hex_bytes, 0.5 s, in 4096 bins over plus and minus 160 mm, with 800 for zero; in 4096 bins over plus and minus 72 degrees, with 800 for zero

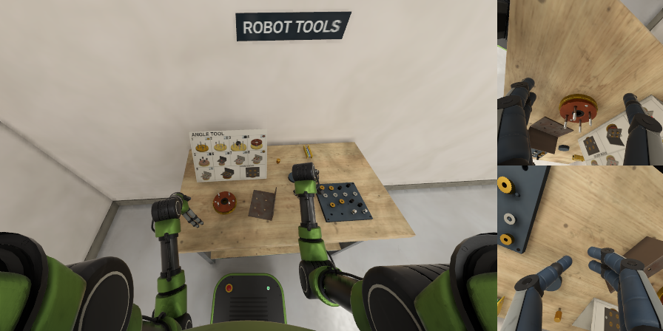R 266 731 406, 0 100 -1, -81 -1 -59, 23, tips 0 -21 146, 12 19 147, -12 20 147. L -261 749 319, 22 97 13, -50 0 86, 126, tips 0 75 145, 12 -74 147, -12 -74 147. Base. Head 0 52. Camera 846, 0 78 62, 100 0 0

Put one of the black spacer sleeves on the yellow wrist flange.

B5F33C80A800802865D058008008008008008008008008007FC7FE800800800800000800800800800800800800800800800800800800800
